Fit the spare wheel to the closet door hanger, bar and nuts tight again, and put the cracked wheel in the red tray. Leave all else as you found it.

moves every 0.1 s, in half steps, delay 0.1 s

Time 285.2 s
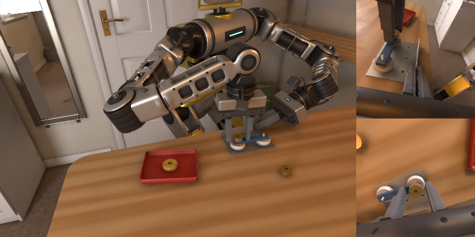C530 R532595378500600501401500484039e464563370 L548598396412545485483500599002e628575469

R500500500500384500500
R500500500500382500500
R500500500500382500500
R500500500500384500500
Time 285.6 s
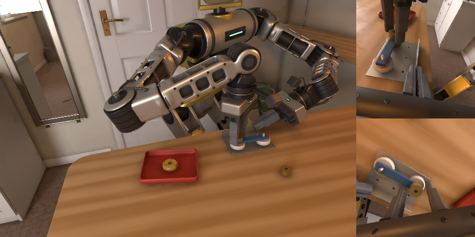C530 R532595378499600500451500413039e464563370 L548598396412545485483500599002e628575469

R500500498500384500500
R500500498500382500500
R500500500500382500500
R500500500500410500500
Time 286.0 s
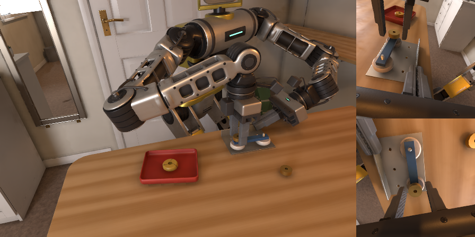C530 R532595377499600499538500408039e464562370 L548598396412545485483500599002e628575469

R500500500500458500500
hold
hold
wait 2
R500500500500500500496
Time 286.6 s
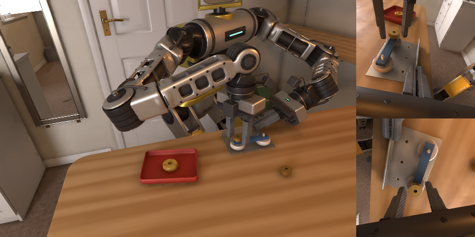C530 R532595377499600499564500423039e464562370 L548598396412545485483500599002e628575469

hold
R500500500500500500496
hold
R500500500500500500496
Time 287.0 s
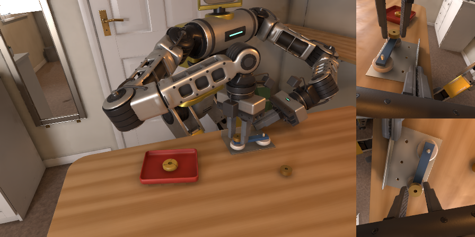C530 R532595377499600499564500423031e464562370 L548598396412545485483500599002e628575469

hold
R500500500500500500496
hold
R500500500500500500496
